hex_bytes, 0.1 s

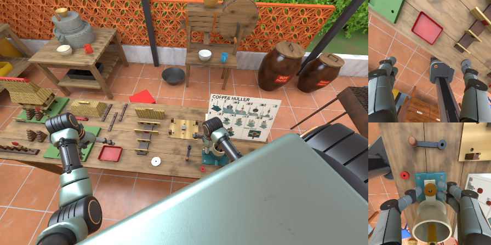R 128 785 330, 0 100 -1, 9 0 100, 30, tips 0 -24 146, 12 23 147, -12 23 147. L -428 669 269, 0 100 0, 90 0 44, 126, tips 0 75 145, 12 -74 147, -12 -74 147. Base. Head -26 57. Camera 1680, 0 84 54, 100 0 0

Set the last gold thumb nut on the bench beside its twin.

800800800800800800C3B800800800800800800800800800800800800800800800000800800800800800800800800800800800800800800
